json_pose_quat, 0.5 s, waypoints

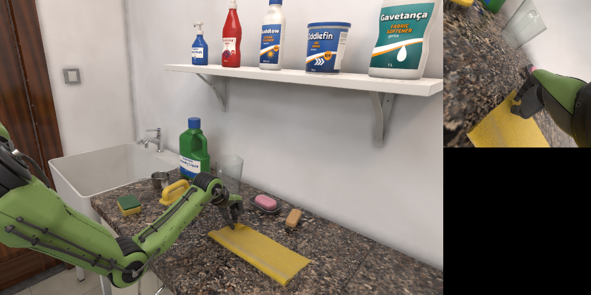R 652 -175 20, 13 -26 -96, 94 34 3, 2, tips 15 34 124, 16 59 125, 6 44 71, -10 40 64. Camera 73 -683 564, 67 67 -33, 71 -70 2
{"arm": {"position": [0.652, -0.175, 0.020], "rotation": [0.131, 0.570, 0.808, -0.071], "gripper": 0.002, "thumb": [0.015, 0.034, 0.124], "index": [0.016, 0.059, 0.125], "middle": [0.006, 0.044, 0.071], "ring": [-0.010, 0.040, 0.064]}}

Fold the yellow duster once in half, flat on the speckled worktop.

{"arm": {"position": [0.655, -0.182, 0.022], "rotation": [0.163, 0.571, 0.803, -0.056], "gripper": 0.015, "thumb": [0.015, 0.026, 0.124], "index": [0.015, 0.067, 0.125], "middle": [0.006, 0.044, 0.075], "ring": [-0.010, 0.040, 0.066]}}
